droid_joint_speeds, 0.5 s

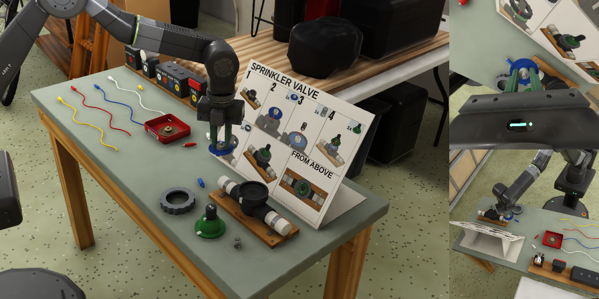R joints 15 55 53 0 72 -67, 674 -233 130, 0 1 -100, 79 -62 0, 23. Torso joints 430. Camera 245 -1141 770, 36 75 -55, 90 -44 0

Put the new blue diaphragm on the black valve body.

[0.22, 0.19, -0.40, -0.01, 0.22, 0.48, 0.84, 0.000]
